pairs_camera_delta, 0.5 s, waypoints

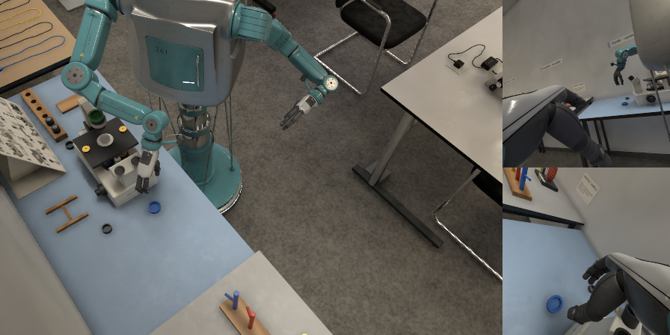R -339 48 1489, -6 54 84, -39 76 -52, 59, tips 16 10 125, 21 84 126, 4 84 126. L 132 -182 1704, -72 59 37, 17 -37 91, 96, tips 15 12 123, 21 -106 124, 4 -106 125. Base. Camera 1471, 6 -54 -84

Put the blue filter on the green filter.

R: position x=-11 y=+65 z=+86 rotation rx=-0.9 ry=+5.8 rz=+8.7 grip=+1 thumb thumb_x=+0 thumb_y=-1 thumb_z=+0 index index_x=+0 index_y=+2 index_z=+0 middle middle_x=+0 middle_y=+2 middle_z=+0 | L: position x=+0 y=+0 z=+0 rotation rx=+0.0 ry=+0.0 rz=+0.0 | base forward=+0 left=+0 turn_left=+0.0
